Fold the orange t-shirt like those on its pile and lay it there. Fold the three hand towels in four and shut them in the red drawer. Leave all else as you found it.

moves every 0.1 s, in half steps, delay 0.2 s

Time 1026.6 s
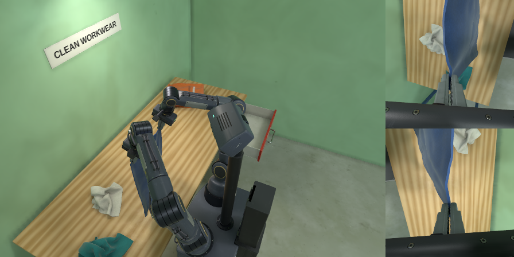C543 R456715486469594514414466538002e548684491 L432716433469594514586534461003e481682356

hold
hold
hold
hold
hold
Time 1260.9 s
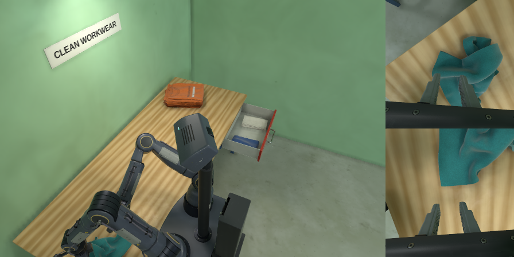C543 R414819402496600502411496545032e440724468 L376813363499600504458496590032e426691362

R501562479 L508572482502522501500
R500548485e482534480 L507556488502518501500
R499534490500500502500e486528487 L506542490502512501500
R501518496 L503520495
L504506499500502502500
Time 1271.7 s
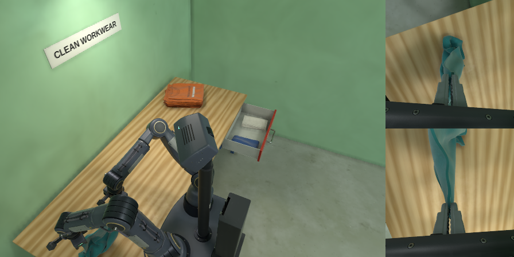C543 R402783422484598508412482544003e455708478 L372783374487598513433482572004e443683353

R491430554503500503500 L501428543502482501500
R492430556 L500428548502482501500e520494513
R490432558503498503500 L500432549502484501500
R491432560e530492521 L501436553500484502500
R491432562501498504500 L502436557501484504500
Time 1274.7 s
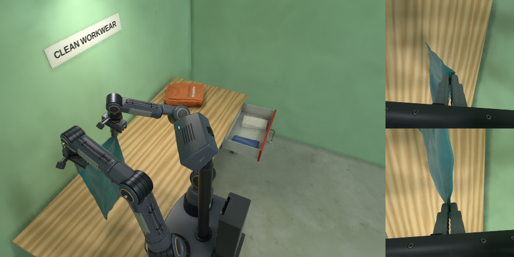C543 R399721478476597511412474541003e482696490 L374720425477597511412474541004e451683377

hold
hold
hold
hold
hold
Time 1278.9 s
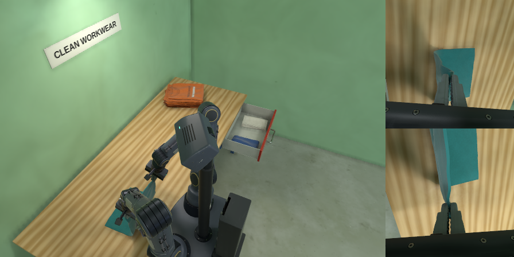C543 R445785457472595513414469540003e517686482 L419785403473595513414470540004e471679347

R535532483498498499500 L535532483499500496500
R526524487 L528524487
R518518491500500498500 L520518489
R511508495 L511508493
hold
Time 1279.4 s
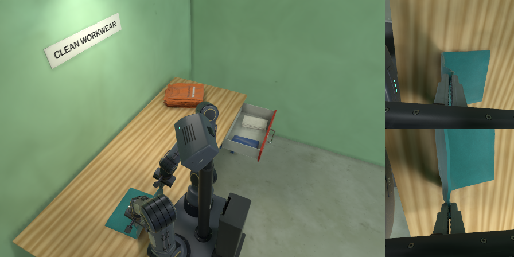C543 R455795453474596512413471540003e515686483 L429794399474596512413472541004e474679351

L502500500
hold
hold
hold
hold
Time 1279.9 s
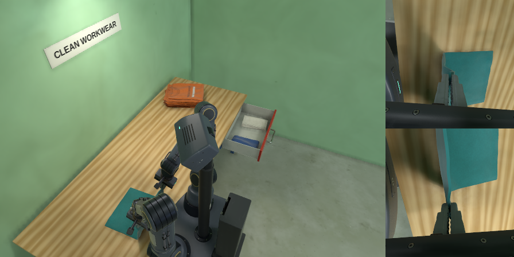C543 R456796452474596512413472541003e514687484 L430796398475596512413472540004e474679351

R500500500
L500500500
R500500500
hold
L500498500
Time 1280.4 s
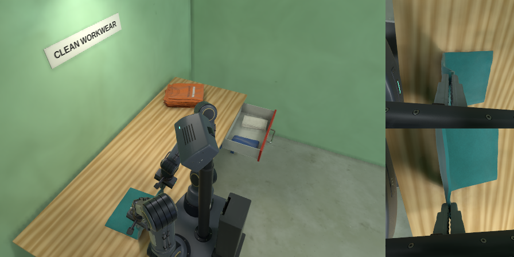C543 R456796452474596512413472541003e513687484 L430796398475596512413472541004e474679352

hold
hold
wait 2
R493500504499498494500 L494500501497498495500
R486502510495498489500 L485502508495496489500
R475506517493496481500e461528549 L477506514493494481500
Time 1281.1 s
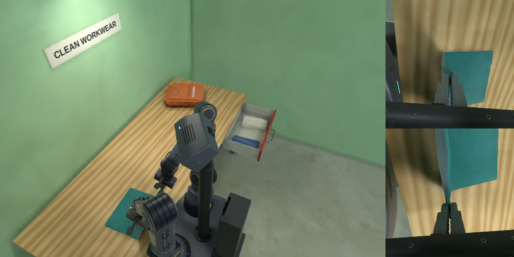C543 R456796452474596512413472541003e513687484 L430796398475596512413472541004e474679352

R470508520492494477500e451538560 L471508518490494478500
R465510524489494474500e440546565 L466510519489494474500
R461510525489494474500e439550559 L462510522489494474500
R459512525490494476500 L460512521490494476500
R457514525492496477500 L460514521492496477500
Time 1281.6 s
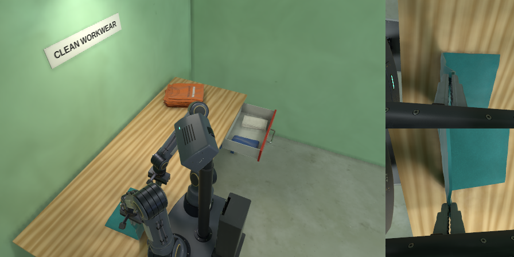C543 R449797457490599504408489538003e503694496 L424797402490599504408489538004e464679363

R455518526493498479500 L458516521492500477500
R455520526493500479500 L456520522493500479500
R454522528493500479500 L454524522493500479500
R453524526495500479500 L456526522493500479500
R455526524495500481500 L455526520493500481500
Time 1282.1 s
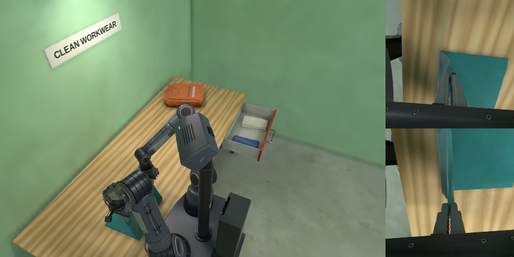C543 R438802463510599496407511536003e488708507 L413802408511599496407512536004e449685380

R454528522493500481500 L457526517494500483500
R455530520494500483500e442562509 L456528515494500483500
R455532518496500483500 L456530515492500485500
R455534518496500485500 L454534514492500485500
R457536517496500485500 L458536513494500485500
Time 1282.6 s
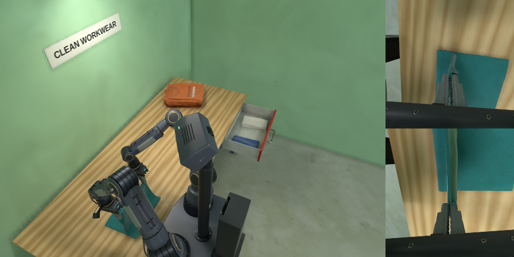C543 R425809470527596489411529534003e473722510 L402809414528596490411530535004e433696392

R458538515494500485500 L459538510494500485500
R458540515494500485500 L461540510494500485500
R460540514497500486500 L461540510495500489500
R462542514497500488500 L463542509495500489500
R464546513497500488500 L464546511495500489500
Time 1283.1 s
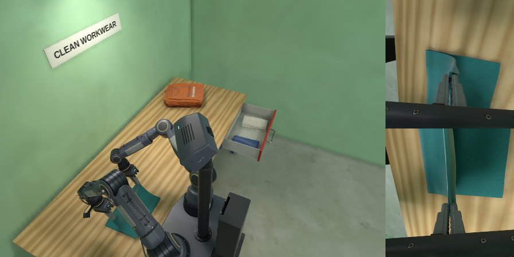C543 R414819474541590484416544532003e459737508 L390818418541590485416544533004e419713400

R466546513498500490500 L466548511496500491500
R468550512498500490500 L468552510494500491500
R472548511498500490500 L473550507496500493500
R480546509498500492500 L481546505497500495500
R485542506 L484540502497500497500
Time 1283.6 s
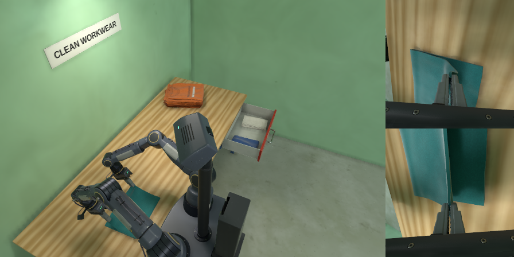C543 R404831478549585481421553531003e447752500 L381831422550584481421554531004e408733404

R491532504500498498500 L490532502498500499500
R494524501500498498500 L494524500
R498512500500500498500 L498512499
L500504498
hold
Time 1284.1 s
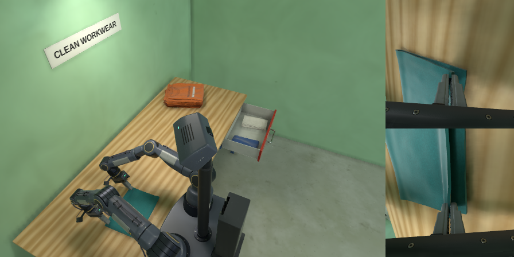C543 R400840479553582480423557530003e441762494 L377840423554582480424557530004e403747405

hold
R506496499500500500514 L503496497500500500507
R508494498500500500515 L505494497500500500515
R508492498 L507494496
R506492499500500500519 L505494497500500500516
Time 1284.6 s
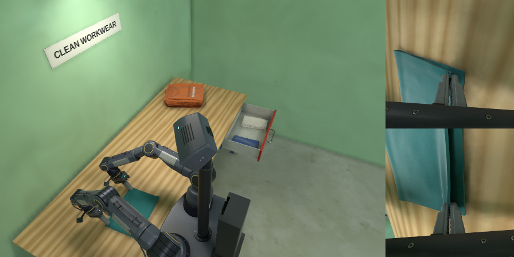C543 R400841479553582479423557530003e441763494 L377841423553582480423557530004e403747405

R500494500501500506500 L500494500501500506500
R494496501505500511500 L492494502503500512500
R486496503505500513500e504494507 L487494505505500513500
R479496507505500513504 L481496507505500513504
R475492508506500515500 L477492508506500515500
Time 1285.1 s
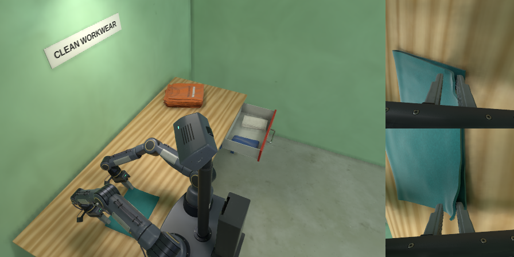C543 R399840480549585481421553531022e443760496 L377840423549585481421553530022e404744405

R479486507507500519504 L479486507506500517504
R485472504507500521500 L485472506507500521500
R492466502507500521500 L490466502508502523500
R501468496508504516500 L494468501509506518500
R510476489507510511500 L498476499507510511500
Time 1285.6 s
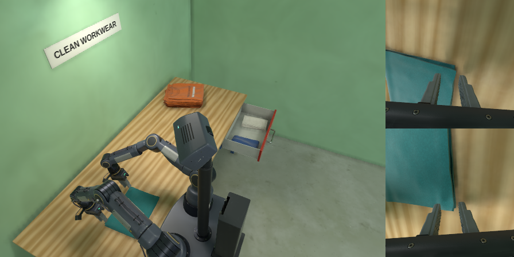C543 R394836482536592486414538533030e445755499 L372836425536592486414538533030e406737405

R516478481505516511500 L498478499506514509500
R519476477505520513503 L498476499505520511505
R524472471507522513500 L498472499508524515500
R525474467507524513504 L498474499508524515504
R526478464508526515500 L496478499508524515500
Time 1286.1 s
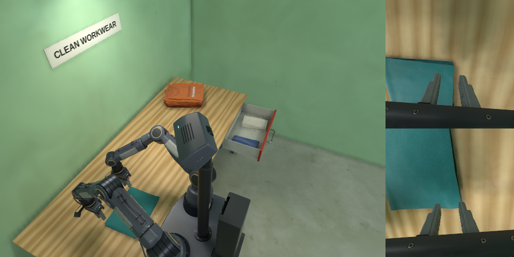C543 R397830478523597489415526546030e452743504 L370830425524596488415526546031e411725404

R527482462508526515500e526460506 L496482499508524515500
R529486460507526511500e518468499 L498486499509526510500
R529488453506528507500 L499490496508528508500
R530490447505530505504 L500492494505530505500
R531492445507528504500 L505492495505530505500
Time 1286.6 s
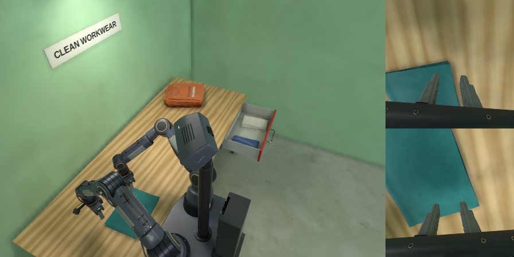C543 R403826469510599492426513566034e459732506 L369825425510599492426513566034e416717401

R533494442507528504497 L507494494507528504500
R532494438505528505500 L507494494507528504505
R529494435505530503500 L506494492505528505500
R528496433505530503500 L509496494505530505500
R525496436507530504503e481480457 L509496494507530504500
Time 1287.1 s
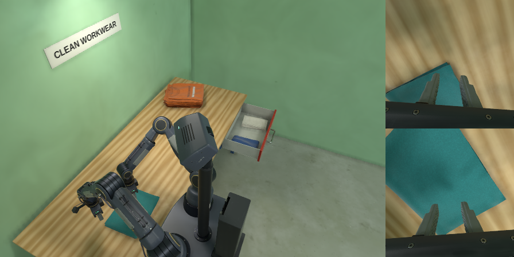C543 R411824454504600496445506583038e459722499 L370824424504600496445506583034e417712397

R523496436507530504500 L509496494507530502500
R519496437505530505500 L507496494507528502500
R514498441505530503500 L507498496505528505500
R511500446505528503496 L509498496505530503500
R510502450506528500497 L509502496506530500503
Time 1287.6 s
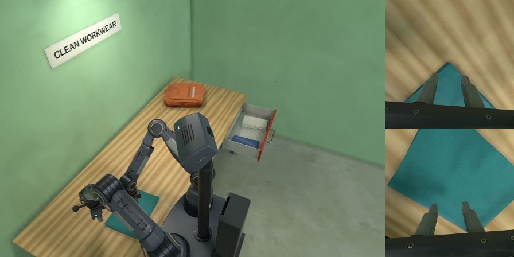C543 R416823438500600501469499595041e454716487 L372823423501600501468500595039e417708392

R510504450506530500500 L507504496506530500500
R507506449506530500507 L508506498506528500500
R506510451506530500500 L510510499506530500500
R504512451504530499500 L510512498506530499496
R504516451504530499500 L509516496506530499500
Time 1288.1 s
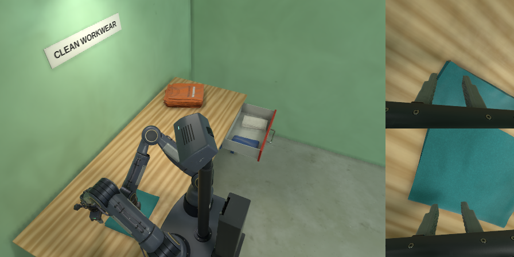C543 R418825425500600506494494600038e448714473 L373824422500600506494494600042e415707386

R500516452506530500500e475518451 L508516498506528500500
R500518452506530500500 L508518500506528500506
R498520453506528500504 L508520500506530500500
R496520460504524501500 L508520500504526499500
R495518466504522501500 L508516498504522499500
